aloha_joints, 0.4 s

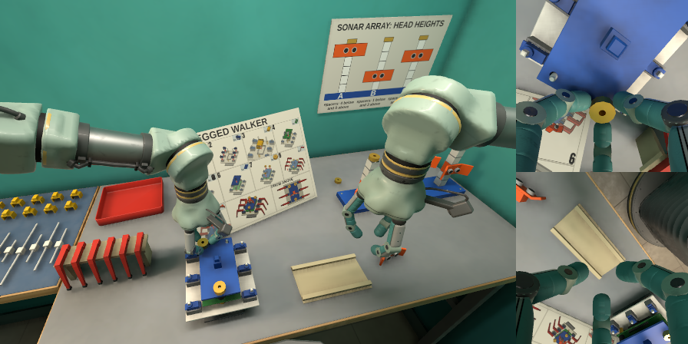R joints 107 65 -92 134 -114 116 100, 345 -289 224, 0 0 -100, -34 94 0, 30, tips 0 -23 146, 20 12 147, -20 11 147. L joints 107 11 -119 94 -95 76 -152, 487 19 117, -1 1 -100, -90 44 1, 25, tips 0 20 146, 17 -10 146, -18 -10 146. Torso joints 354. Base. Head -13 38. Camera 110 -22 601, 76 -18 -62, -23 -97 0
[1.861, 0.185, -2.074, 1.644, -1.661, 1.327, -2.649, 0.17, 0.000, 0.020, 0.146, 0.017, -0.010, 0.146, -0.018, -0.010, 0.146, 1.872, 1.136, -1.605, 2.332, -1.997, 2.030, 1.750, 0.21, 0.000, -0.023, 0.146, 0.020, 0.012, 0.147, -0.020, 0.011, 0.147, 0.354, 0.000, 0.000, 0.000, -0.231, 0.663]

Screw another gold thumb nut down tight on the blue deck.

[1.854, 0.193, -2.062, 1.648, -1.676, 1.336, -1.576, 0.20, 0.000, 0.021, 0.146, 0.020, -0.011, 0.146, -0.019, -0.011, 0.146, 1.871, 1.135, -1.605, 2.332, -1.997, 2.029, 1.751, 0.21, 0.000, -0.023, 0.146, 0.021, 0.012, 0.146, -0.020, 0.011, 0.147, 0.355, 0.000, 0.000, 0.000, -0.233, 0.663]
